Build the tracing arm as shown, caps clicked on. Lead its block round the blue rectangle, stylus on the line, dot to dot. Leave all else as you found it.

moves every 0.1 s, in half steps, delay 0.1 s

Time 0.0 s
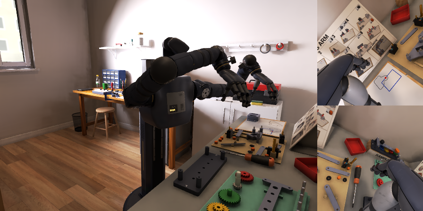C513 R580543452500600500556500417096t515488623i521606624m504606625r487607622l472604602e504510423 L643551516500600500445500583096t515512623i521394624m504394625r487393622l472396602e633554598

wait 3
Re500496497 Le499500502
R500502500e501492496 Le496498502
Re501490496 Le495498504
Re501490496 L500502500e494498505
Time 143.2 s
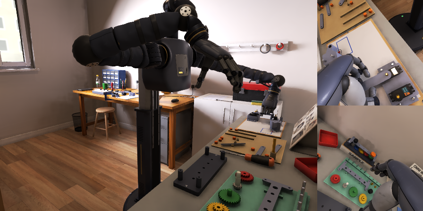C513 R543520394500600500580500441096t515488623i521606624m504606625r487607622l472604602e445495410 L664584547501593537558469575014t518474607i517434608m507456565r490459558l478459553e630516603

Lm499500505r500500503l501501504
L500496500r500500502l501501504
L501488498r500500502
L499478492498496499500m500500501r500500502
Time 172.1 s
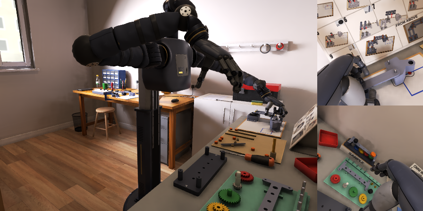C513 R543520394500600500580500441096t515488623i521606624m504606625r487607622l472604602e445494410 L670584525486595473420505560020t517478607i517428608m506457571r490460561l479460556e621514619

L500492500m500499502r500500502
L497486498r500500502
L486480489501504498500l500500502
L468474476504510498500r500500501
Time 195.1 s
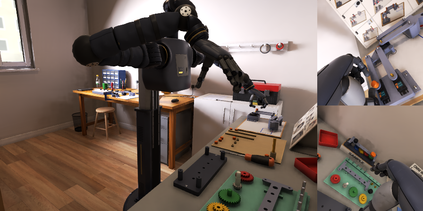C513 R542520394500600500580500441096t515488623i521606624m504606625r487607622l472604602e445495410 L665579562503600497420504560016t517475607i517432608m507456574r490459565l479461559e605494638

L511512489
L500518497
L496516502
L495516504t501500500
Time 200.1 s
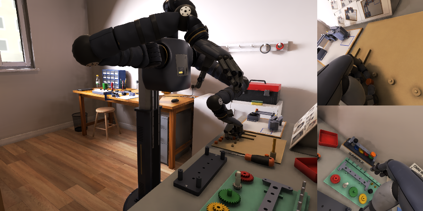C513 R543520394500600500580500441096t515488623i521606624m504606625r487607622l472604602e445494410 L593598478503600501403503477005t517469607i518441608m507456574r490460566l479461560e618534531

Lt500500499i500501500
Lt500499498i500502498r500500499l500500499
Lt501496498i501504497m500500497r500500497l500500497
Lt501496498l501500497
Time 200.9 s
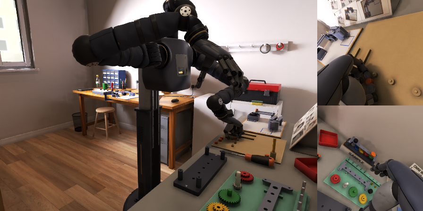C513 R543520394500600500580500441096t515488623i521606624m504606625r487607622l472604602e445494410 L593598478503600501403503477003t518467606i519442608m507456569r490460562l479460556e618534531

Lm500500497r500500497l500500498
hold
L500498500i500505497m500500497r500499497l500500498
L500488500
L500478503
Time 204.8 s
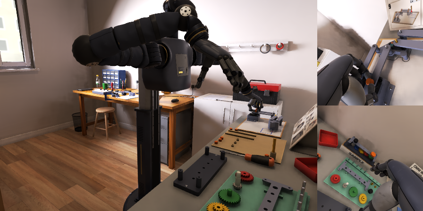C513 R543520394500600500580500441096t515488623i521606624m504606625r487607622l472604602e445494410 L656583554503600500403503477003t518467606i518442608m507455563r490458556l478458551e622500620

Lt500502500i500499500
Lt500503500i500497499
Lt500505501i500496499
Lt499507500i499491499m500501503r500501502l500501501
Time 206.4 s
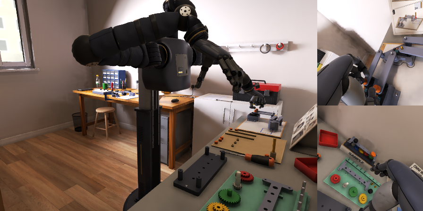C513 R542520394500600500580500441096t515488623i521606624m504606625r487607622l472604602e445494410 L660578555504600501403504477015t517474606i517432608m506457574r490460566l479461560e620499622

L503516500
L496516499
L494516498
L496520499t501501502
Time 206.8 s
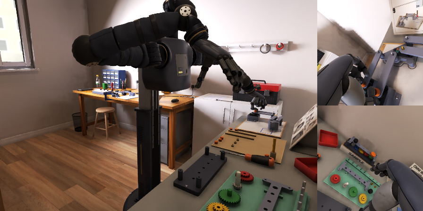C513 R542520394500600500580500441096t515488623i521606624m504606625r487607622l472604602e445494410 L660581555504600501403504477013t516473604i517432608m506457574r490460566l479461560e621500622

L497518500t501503503
hold
L499516502t502505505
Lt502506506
hold
L499508502t503507506
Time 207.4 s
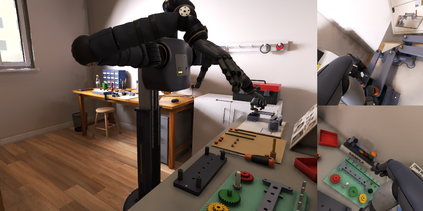C513 R542520394500600500580500441096t515488623i521606624m504606625r487607622l472604602e445494410 L660581555504600500403504477012t516471603i517432608m506457574r490460566l479461560e621500621

L499492502t503508506
L487478490t503508506
L469470468500502497500t501506503
L444472445500504497500t499498498e529490462
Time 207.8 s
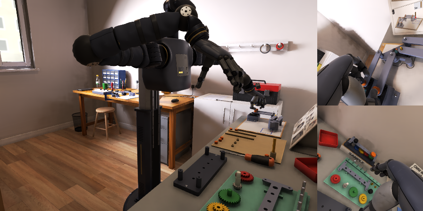C513 R543520394500600500580500441096t515488623i521606624m504606625r487607622l472604602e445494410 L658578553503600501403503478019t519478610i517432608m506457574r490460566l479461560e621500622

L422480427500504500500t498496497
L412488417502506501500
L409496412502506501500t499497498
L407498411500506500500e548514375
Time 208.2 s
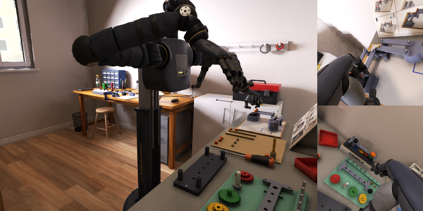C513 R543520394500600500580500441096t515488623i521606624m504606625r487607622l472604602e445494410 L639574534504600501402504482016t517475607i517432608m506457574r490460566l479461560e632500603

L407498414500506500500e538514365
L408500417500506500500e525522363
L408506419500506503500e509532363
L408514419500506503500e495540362
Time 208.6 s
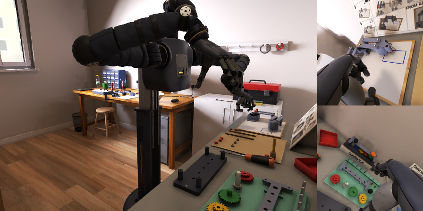C513 R542520394500600500580500441096t515488623i521606624m504606625r487607622l472604602e445495410 L621574518504600500401504486014t517474606i517432608m506457574r490460566l479461560e638503580

L408522419500506500500e482526353
L408526419500506500500e467504346
L415524417500506500500e456500360
L415524414499506502500e444520379
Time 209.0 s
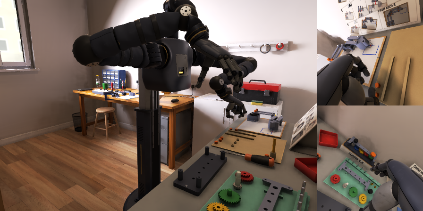C513 R543520394500600500580500441096t515488623i521606624m504606625r487607622l472604602e445494410 L599579497505600500401505491014t517474606i517432608m506457574r490460566l479461560e632509540

L411526416499506502500e436534393
L418532427e433540410
L433542443500504500500e440544436
L454548465e457548467
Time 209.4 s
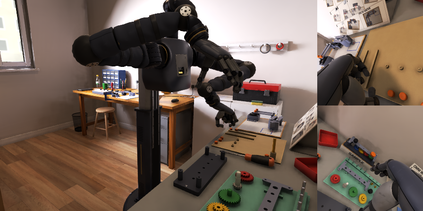C513 R542520394500600500580500441096t515488623i521606624m504606625r487607622l472604602e445494410 L581587480504600501400504494014t517474606i517432608m506457574r490460566l479461560e618517520

L481546485499502502500
L498534499
hold
hold
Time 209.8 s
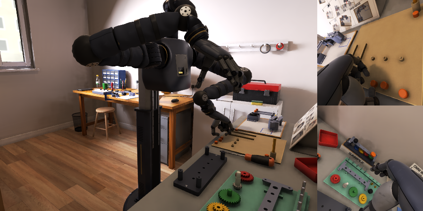C513 R543520394500600500580500441096t515488623i521606624m504606625r487607622l472604602e445495410 L579594479504600500400504495014t517474606i517432608m506457574r490460566l479461560e614523518

L500500500
hold
L500506500
L500514500e498518506
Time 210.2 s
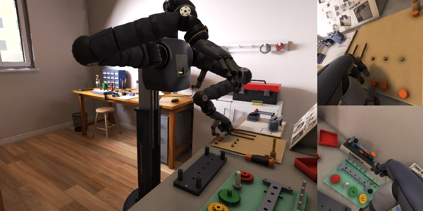C513 R542520394500600500580500441096t515488623i521606624m504606625r487607622l472604602e445495410 L579594479504600500400504495014t517474606i517432608m506457574r490460566l479461560e615523519

L500518500e497522508
L499516502
L500510500
hold
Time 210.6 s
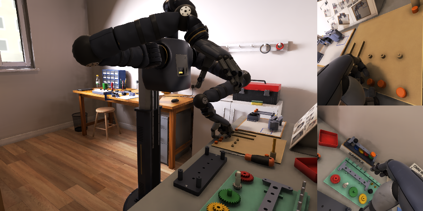C513 R543520394500600500580500441096t515488623i521606624m504606625r487607622l472604602e445495410 L579598479504600500400504495014t517474606i517432608m506457574r490460566l479461560e614526520

L500502500
hold
hold
Lt500496500i500505500
hold
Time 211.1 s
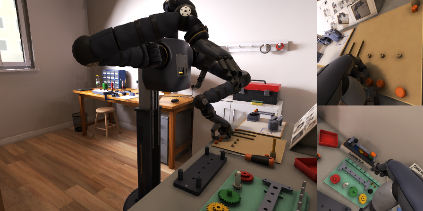C513 R543520394500600500580500441096t515488623i521606624m504606625r487607622l472604602e445495410 L579598478504600500400504495014t517474606i517432608m506457574r490460566l479461560e614527520

hold
Lt500498500i500505500
Li500505500
Lt500498500
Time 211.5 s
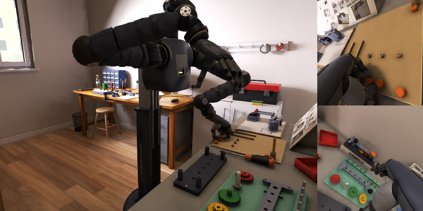C513 R543520394500600500580500441096t515488623i521606624m504606625r487607622l472604602e445495410 L579598478504600500400504495007t517469606i518438608m506457574r490460566l479461560e614527520

Lt501497500i501505500
Lt501496500i501505500
Lt500501499i500501499
Lt500498498i500502497m500500499r500500499l500500499
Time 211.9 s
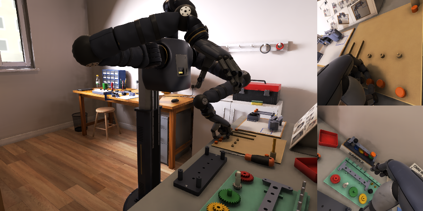C513 R543520394500600500580500441096t515488623i521606624m504606625r487607622l472604602e445495410 L579598478504600500400504495004t518468607i518442609m506457574r490460566l479461560e614526520

Lt500497498i500504497m500500497r500500497l501500497
hold
Lt500496499m500500497r500500497
Li501505498m500500497r500500497l501500497
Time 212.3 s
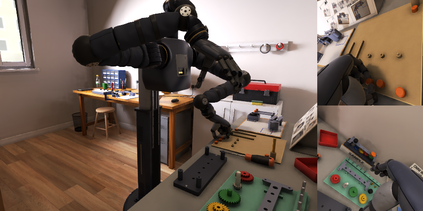C513 R543520394500600500580500441096t515488623i521606624m504606625r487607622l472604602e445495410 L579598478504600500400504495003t518467606i518442608m506457571r490460563l479461557e614527520

Lm500500497
L500492500m500500497r500500497
L498482499m500500497r500500497l500500498
L500466500
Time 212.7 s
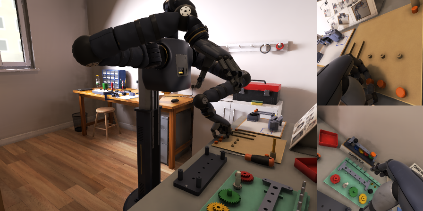C513 R543520394500600500580500441096t515488623i521606624m504606625r487607622l472604602e445495410 L579597478504600500400504495003t518467606i518442608m506457568r490460560l480461555e614526520

L502448504m500500497r500499498l500500498
L525442520
L562448540e555454550
L589458558m500499498r499499499l500499499e570446576
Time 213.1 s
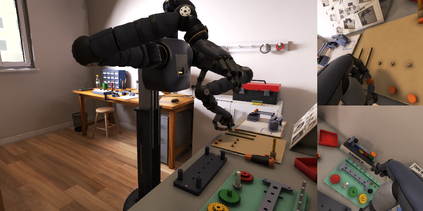C513 R542520393500600500580500441096t515488623i521606624m504606625r487607622l472604602e445494410 L585585483504600500400504495003t518467606i518442608m506457564r491460558l479461552e621519525

L602466568e570428589
L605472570e563420599
L606474566m500499499r500499499l500499499e550430609
L604478565e539448620
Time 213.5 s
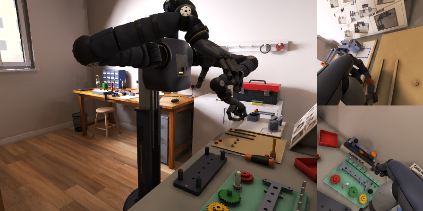C513 R543520394500600500581500441096t515488623i521606624m504606625r487607622l472604602e445495410 L605579496504600500400504495003t518467606i518442608m506456563r490459557l479460552e633506541

L606480566e528456630
L606484569r500498499l500499500e515472635
L602484571
L601486572
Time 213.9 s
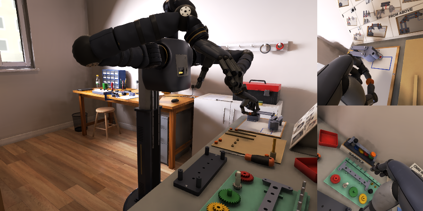C513 R543520394500600500580500441096t515488623i521606624m504606625r487607622l472604602e445495410 L628575511503600500400503495004t518467606i518442608m506455562r490457556l478459551e639497570

L599490571
L599494571e472490605
L600498570e469492592
L600504570e468498581
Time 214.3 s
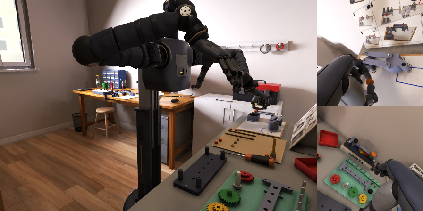C513 R542520394500600500580500441096t515488623i521606624m504606625r487607622l472604602e445495410 L650573527503600500400503495004t518467606i518442608m506455562r490457556l478458551e634494597

L604508568e471500564
L600508564
L587506557
L566512546
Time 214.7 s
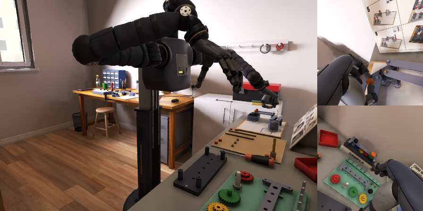C513 R543520394500600500580500441096t515488623i521606624m504606625r487607622l472604602e445494410 L672574542503600500400503495004t518467606i518442608m506455562r490457556l478458551e628494612

L544522529
L525526517
L511520506
L504512501
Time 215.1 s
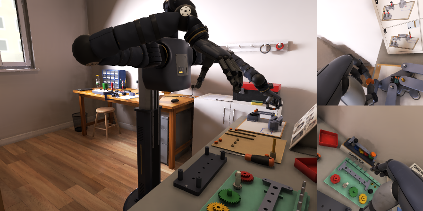C513 R543520394500600500580500441096t515488623i521606624m504606625r487607622l472604602e445494410 L681579548503600500400503495004t518467606i518442608m506455562r490457556l478458551e626496614

hold
hold
hold
L502502501
L504502501502498501500
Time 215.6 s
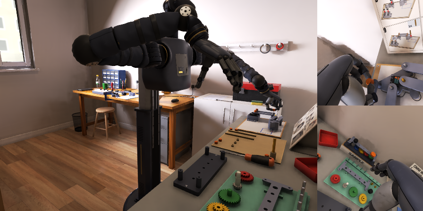C513 R543520394500600500580500441096t515488623i521606624m504606625r487607622l472604602e445494410 L681580548504600500400504495004t518467606i518442608m506455562r490457556l478458551e627496614

hold
hold
hold
L502502501
L502504501498502499500
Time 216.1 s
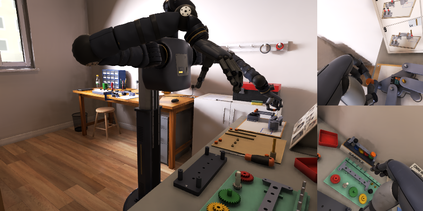C513 R543520394500600500580500441096t515488623i521606624m504606625r487607622l472604602e445494410 L681580548503600501400503494004t518467606i518442608m506455562r490457556l478458551e627496613

L502508501
L499512502499500502500
hold
hold
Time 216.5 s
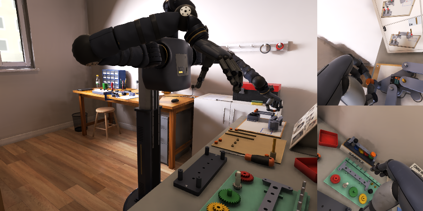C513 R543520394500600500580500441096t515488623i521606624m504606625r487607622l472604602e445494410 L682582548503600500400503494003t518467606i518442608m506455562r490457556l478458551e627497613

hold
Lt500498499i500502499
L500502500t500500499i500501500
Lt500502500i500499500
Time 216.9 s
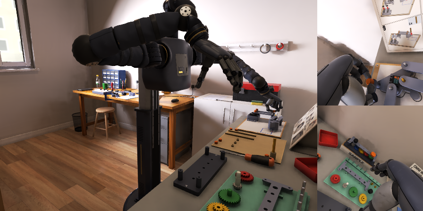C513 R543520394500600500580500441096t515488623i521606624m504606625r487607622l472604602e445494410 L682582548503600500400503494004t518467606i518441608m506455562r490457556l478458551e627497613

Lt500504501i500497500
L499500502t500504500i500496499
Lt500507501i499492500m500501503r500501502l500501501
Lt500504500m500501506r500504504l500500503
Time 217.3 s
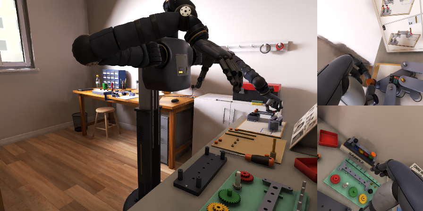C513 R543520394500600500580500441096t515488623i521606624m504606625r487607622l472604602e445494410 L682583548503600500400503494008t517470607i518439608m506455562r490457556l478458551e627497613

Lm500500507r500501505l501502505
Lm500500506r500501503l500501503
Lm500500506r500499505l501502504
Lm500501505
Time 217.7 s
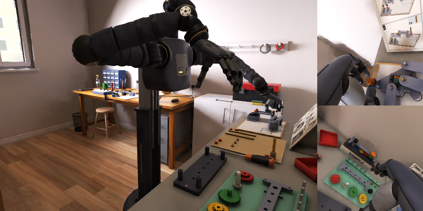C513 R543520394500600500580500441096t515488623i521606624m504606625r487607622l472604602e445494410 L682583549503600500400503494015t518474607i517432608m506456569r490459561l478460555e627497613

L500498500l501501503
L500490500r500500502
L500478500l500500502
L511476499r500501501
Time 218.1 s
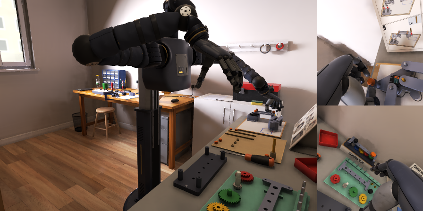C513 R543520394500600500580500441096t515488623i521606624m504606625r487607622l472604602e445494410 L682581549503600500400503494015t518474607i517432608m506457574r490459565l479461559e626496614

L530484498501500498500r500501501
L532498497
L518512499
L506518499
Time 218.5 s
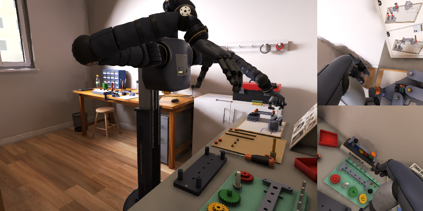C513 R542520394500600500580500441096t515488623i521606624m504606625r487607622l472604602e445494410 L686579548503600500400503494015t518474607i517432608m506457574r490460566l479461560e627496612

L497516500
L494518501
L496520502
L499520502
